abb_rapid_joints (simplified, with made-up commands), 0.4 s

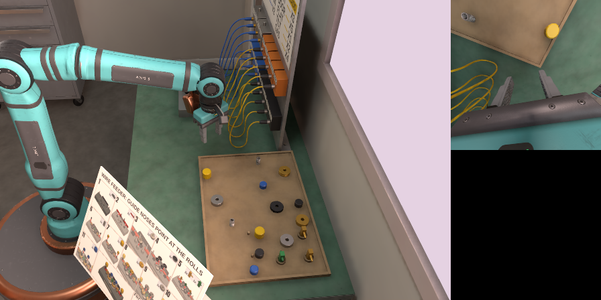R joints 22 -2 103 1 79 -128, 591 -215 110, 0 1 -100, -96 -26 0, 53. Base. Camera 192 -1101 1018, 32 63 -71, 90 -44 2
MoveAbsJ [22.4,-2.1,103.1,0.7,79.0,-127.8], v10, fine, tool0;
g_MoveTo 53.0;
Set_base [0.0,0.0,0.0];

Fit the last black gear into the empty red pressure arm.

MoveAbsJ [31.1,3.9,97.0,0.1,78.9,-125.5], v300, fine, tool0;
Set_base [-0.1,0.1,0.0];
